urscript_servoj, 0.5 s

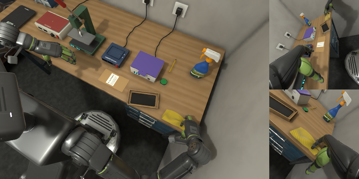R joints -21 61 56 98 81 -89 -24, 334 -568 797, 1 2 -100, 98 18 1, 88, tips 10 -15 121, 21 63 127, 4 112 125, -10 41 66, -22 39 59. L joints 111 61 -67 133 -69 77 -155, 301 128 970, 1 -1 -100, -57 82 -2, 96, tips 15 12 123, 21 -106 124, 4 -106 125, -13 -107 122, -28 -104 102. Torso joints 219. Camera 143 -374 1545, 33 18 -93, 48 -88 0
servoj([-0.3723, 1.0605, 0.9807, 1.7098, 1.4196, -1.5452, -0.4273]) # right
rq_move(21) # right
set_thumb([0.010, -0.015, 0.121]) # right
set_index([0.021, 0.063, 0.127]) # right
set_middle([0.004, 0.112, 0.125]) # right
set_ring([-0.010, 0.041, 0.066]) # right
set_little([-0.022, 0.039, 0.059]) # right
servoj([1.9455, 1.0655, -1.1774, 2.3186, -1.1959, 1.3369, -2.7074]) # left
rq_move(0) # left
set_thumb([0.015, 0.012, 0.123]) # left
set_index([0.021, -0.106, 0.124]) # left
set_middle([0.004, -0.106, 0.125]) # left
set_ring([-0.013, -0.107, 0.122]) # left
set_little([-0.028, -0.104, 0.102]) # left
set_torso([0.219])

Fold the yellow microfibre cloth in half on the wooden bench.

servoj([-0.3695, 1.0780, 0.9941, 1.7101, 1.4268, -1.5706, -0.4134]) # right
rq_move(26) # right
set_thumb([0.010, -0.015, 0.122]) # right
set_index([0.022, 0.059, 0.126]) # right
set_ring([-0.010, 0.041, 0.065]) # right
set_little([-0.021, 0.039, 0.059]) # right
